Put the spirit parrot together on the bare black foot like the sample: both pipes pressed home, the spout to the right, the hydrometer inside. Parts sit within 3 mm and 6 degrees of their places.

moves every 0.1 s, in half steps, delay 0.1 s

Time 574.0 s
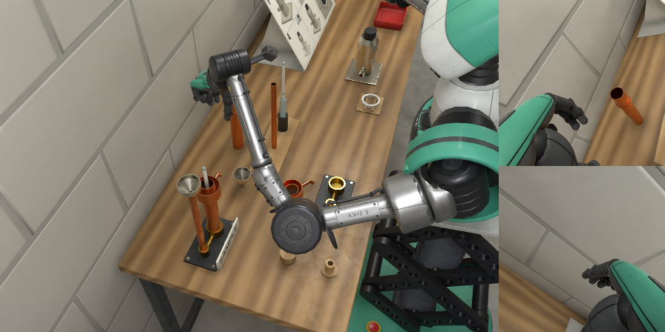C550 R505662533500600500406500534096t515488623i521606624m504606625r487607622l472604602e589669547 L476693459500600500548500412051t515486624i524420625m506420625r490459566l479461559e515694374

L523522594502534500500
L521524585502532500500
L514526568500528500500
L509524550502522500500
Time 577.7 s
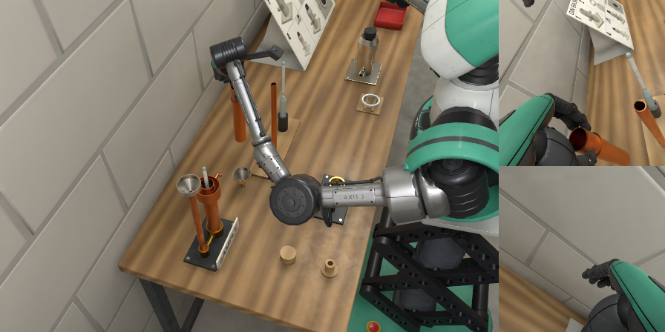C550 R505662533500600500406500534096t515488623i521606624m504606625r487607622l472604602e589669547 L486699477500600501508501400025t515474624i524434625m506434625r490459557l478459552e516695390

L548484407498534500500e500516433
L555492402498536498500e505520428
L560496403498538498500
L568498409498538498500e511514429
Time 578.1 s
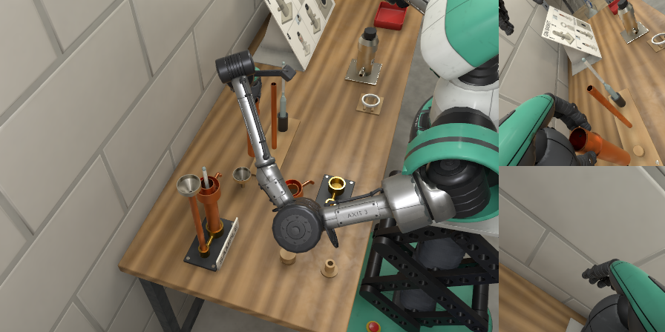C550 R505662533500600500406500534096t515488623i521606624m504606625r487607622l472604602e589669547 L496696459500600501485501401025t515474624i524434625m506434625r490457556l478458551e516698378

L581500425498538498500e511504431
L592500444498540498500e510502445
L603500460498540498500e508494455
L609500471498538498500e506496469
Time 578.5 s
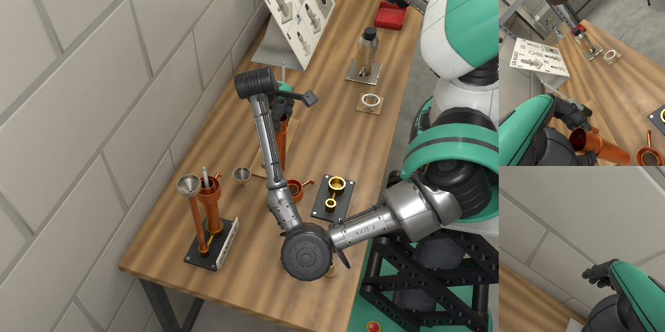C550 R505662533500600500406500534096t515488623i521606624m504606625r487607622l472604602e589669547 L513696445500600501459501409025t515474624i524434625m506434625r490457556l478458551e519700364

L612502478498538498500
L609504483498538498500
L598508487500534498500
L583514489500530498500
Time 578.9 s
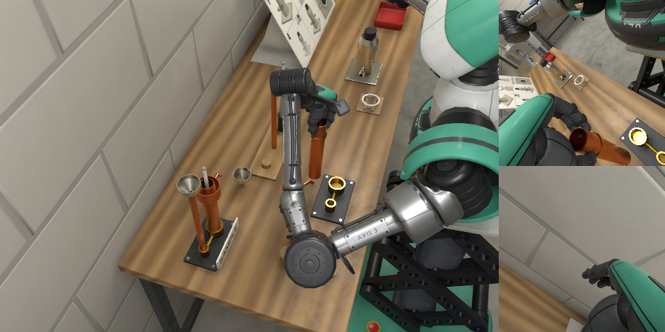C550 R505662533500600500406500534096t515488623i521606624m504606625r487607622l472604602e589669547 L535696441500600501437500423025t515474624i524434625m506434625r490457556l478458551e520701360

L560518493498526498500
L540520495498522498500
L520518500500514498500
L510512500500510498500
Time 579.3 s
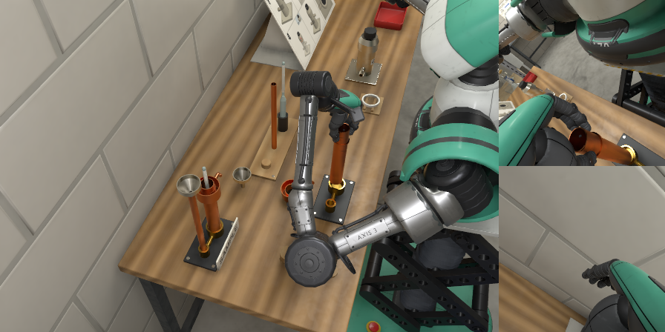C550 R505662533500600500406500534096t515488623i521606624m504606625r487607622l472604602e589669547 L546701440500600500424500435025t515474624i524434625m506434625r490457556l478458551e521704362

L504506501
L502502500
hold
hold
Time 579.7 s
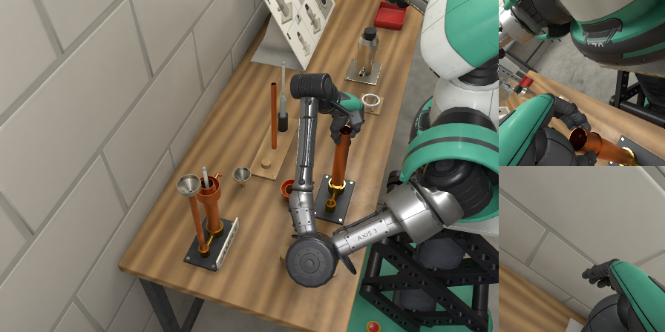C550 R505662533500600500406500534096t515488623i521606624m504606625r487607622l472604602e589669547 L547702440501600500422501437025t515474624i524434625m506434625r490457556l478458551e521706363

L500500500
L500502500
L500504500
L502506500
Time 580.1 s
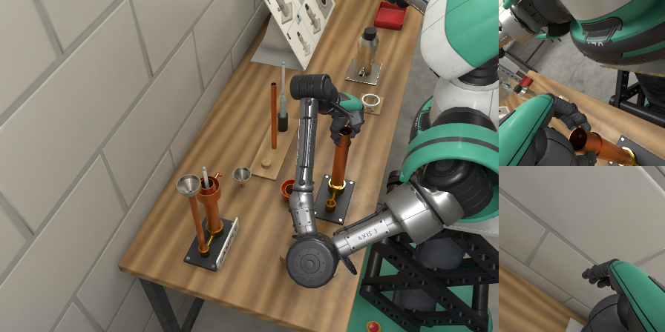C550 R505662533500600500406500534096t515488623i521606624m504606625r487607622l472604602e589669547 L547703440501600500423501437025t515474624i524434625m506434625r490457556l478458551e522706362

L502506502
L500506500
L500506500
L500508500
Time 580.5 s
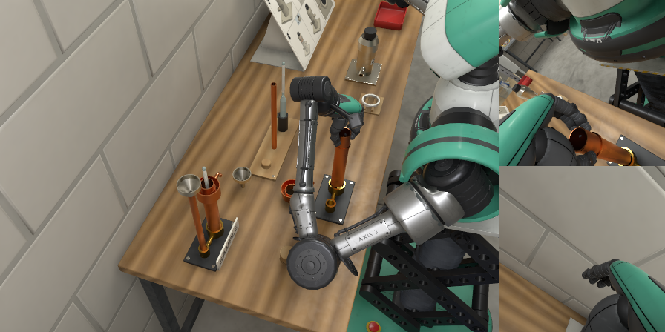C550 R505662533500600500406500534096t515488623i521606624m504606625r487607622l472604602e589669547 L547704440501600500423501437025t515474624i524434625m506434625r490457556l478458551e522707362

L500508500t502484496
L500508500
L500508500
hold
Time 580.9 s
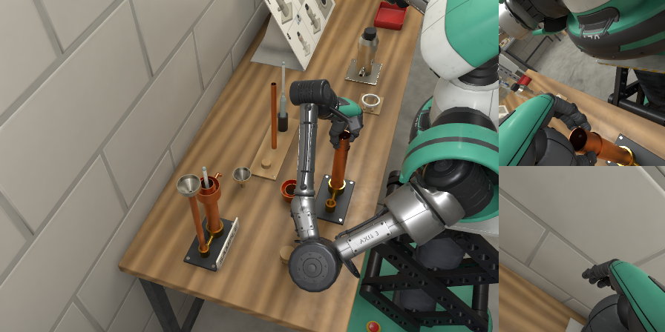C550 R505662533500600500406500534096t515488623i521606624m504606625r487607622l472604602e589669547 L547707440501600500423501437025t515474624i524434625m506434625r490457556l478458551e523708361

hold
hold
L502502500
L502508500
L502512498
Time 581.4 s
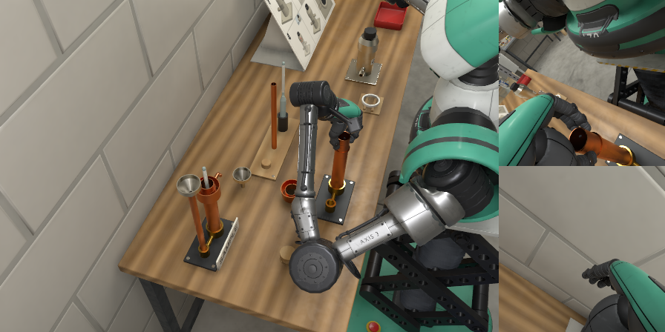C550 R505662533500600500406500534096t515488623i521606624m504606625r487607622l472604602e589669547 L547707440501600500423501437025t515474624i524434625m506434625r490457556l478458551e523708361

L500512500
L500510500
L500510500
L500510500
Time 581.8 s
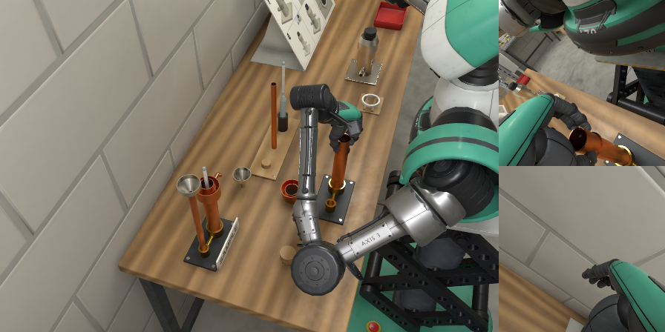C550 R505662533500600500406500534096t515488623i521606624m504606625r487607622l472604602e589669547 L547709440501600500422501437025t516474624i524435625m506435625r490457556l478458551e524709360

L500508500m499506499
L500504500
L500500500
L500496502
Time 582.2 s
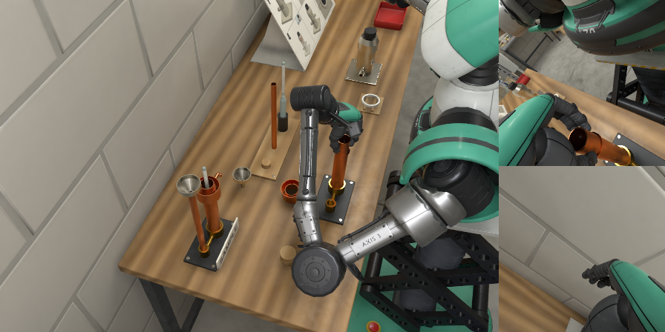C550 R505662533500600500406500534096t515488623i521606624m504606625r487607622l472604602e589669547 L547709440501600501422501437025t516475624i524435625m506435625r490457556l478458551e524709359

L500496502
L500496502
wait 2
L500500502t500491498i499504499m500503499
Lt500499500i500501500m500501500
L500494502t500501500i500499500m500499500
L500486502t500501500i500498500m500498500
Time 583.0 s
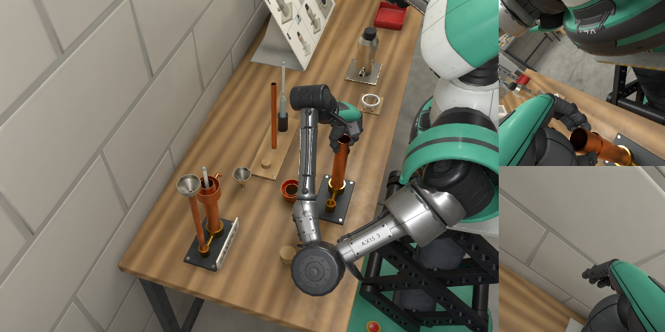C550 R505662533500600500406500534096t515488623i521606624m504606625r487607622l472604602e589669547 L547709440501600500422501437026t516475624i524434626m506434626r490457556l478458551e524709360

L500474502t500501500i500498500m500497500
L498464502500502500500t500502500i500497500m500497500
L490466508502506500500t500508500i500491500m500491500r500502504l500501503
L481478515502512500500t499513500i500487500m500486500r500501504e484476519
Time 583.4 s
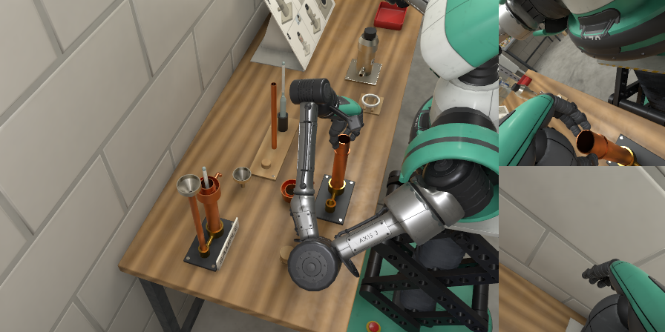C550 R505662533500600500406500534096t515488623i521606624m504606625r487607622l472604602e589669547 L546705440501600500422501437031t516478625i524431626m506431626r490457556l478458551e522707362

L467500524502518498500t499516500i499484500m500483500r500502507l501502506e485476514
L453520532504524499500t500515500i499485500m501485500l500501503e490488519
L444542537507528497500t500508499m501490499r500500503l500500503e494496523
L440554540507530497500r500500502l500500502e493494525
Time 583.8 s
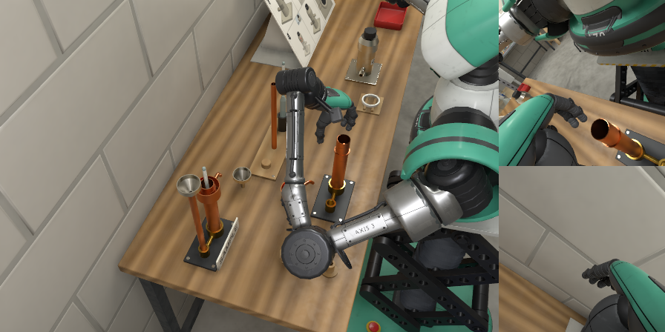C550 R505662533500600500406500534096t515488623i521606624m504606625r487607622l472604602e589669547 L540704445502600502415503447067t515495625i524413626m506413626r490460563l478460556e519703366

L438560537507532497500t500501500r500500502e494498531
L442560530506532499500e494494531
L451560513506532499500r500500501l501500501e495492517
L456558494507532497500e494486501
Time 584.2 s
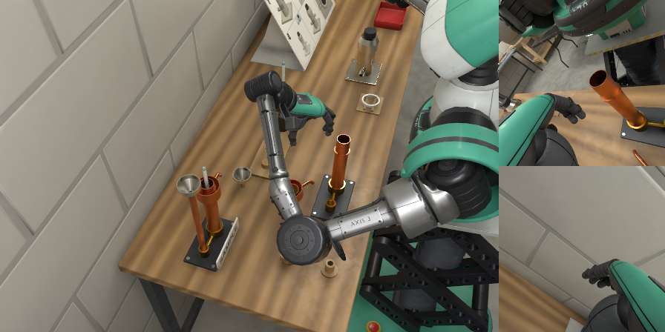C550 R505662533500600500406500535096t515488623i521606624m504606625r487607622l472604602e589669547 L528716452506600506406507467075t515499624i523409626m507408625r490459565l478460558e518703372

L461556468505532497500e493480480
L465554447505532497500l500501501e496478467
L473554438505532497500e499484461
L478554441505528497500e500486465
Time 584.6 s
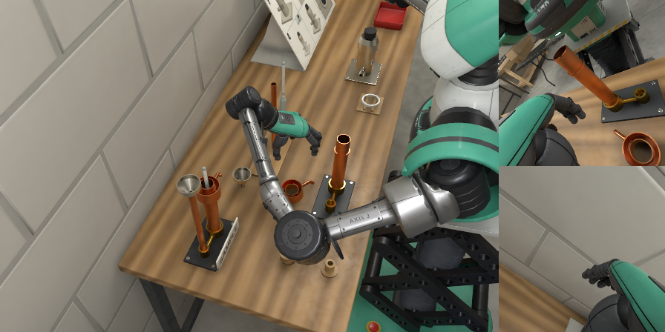C550 R505662533500600500406500534096t515488623i521606624m504606625r487607622l472604602e589669547 L520727447509599508401510490075t515499625i523409626m507408625r490459566l479461559e517699369

L484548454503524496500e500492476
L490536468501518496500e501490486
L495526481500512498500e499492494
L499514492500506500500e498490498
